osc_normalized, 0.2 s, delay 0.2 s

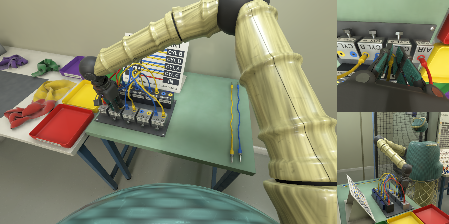R 629 257 905, 15 -8 -99, 48 88 0, 12. Camera 129 2 1446, 65 1 -76, 2 -100 0

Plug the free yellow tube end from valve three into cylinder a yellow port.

[-0.002, -0.001, -0.002, 0.000, 0.006, 0.001, 0.51]
